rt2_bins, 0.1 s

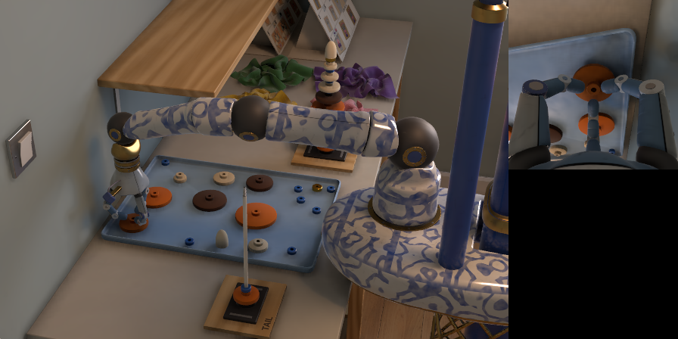R 700 61 25, -1 0 -100, 82 -57 -1, 28, tips 0 -22 133, 19 11 133, -19 11 133. Base. Camera -99 1492 1184, 27 -80 -54, -95 -32 -1

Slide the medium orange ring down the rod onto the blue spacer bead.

0 128 128 127 128 128 128 205 128 128 128 128 128 128 128 128 128 128 128 128
